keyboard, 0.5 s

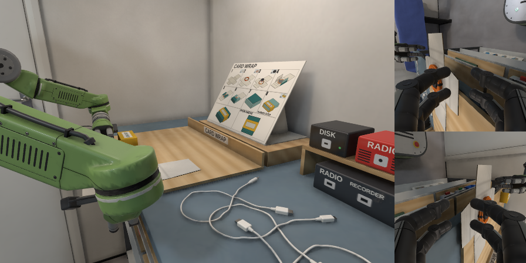R -176 277 455, -35 58 74, -24 -81 53, 29, tips 18 -22 146, 18 23 146, -18 23 146, -18 -22 146. L -297 277 720, 33 58 -74, -24 81 53, 29, tips 19 22 147, 18 -22 147, -18 -22 147, -18 23 146. Base. Camera 308, -1 27 96, 100 3 0

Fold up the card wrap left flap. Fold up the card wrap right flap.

R> a17 f10 w35 L> d16 f11 s35
